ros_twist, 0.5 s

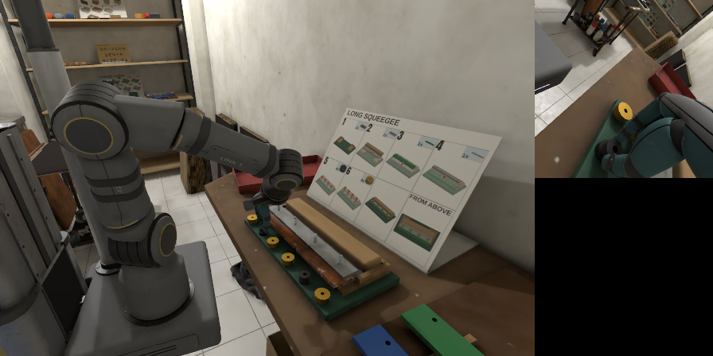R 318 50 894, 0 2 -100, -10 100 2, 9, tips 12 23 105, 13 51 106, 5 38 52. Base. Camera 176 -522 1280, 24 88 -40, 96 -29 -5

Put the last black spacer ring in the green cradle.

twist: {linear: {x: 0.000, y: 0.000, z: -0.002}, angular: {x: 0.00, y: 0.00, z: -0.03}}
gripper: {position: 0.000}
thumb: {thumb_x: -0.002, thumb_y: -0.016, thumb_z: 0.004}
index: {index_x: -0.003, index_y: 0.018, index_z: 0.007}
middle: {middle_x: 0.000, middle_y: 0.000, middle_z: 0.000}
cmd_vel: {linear: {x: 0.000, y: 0.000}, angular: {z: 0.000}}
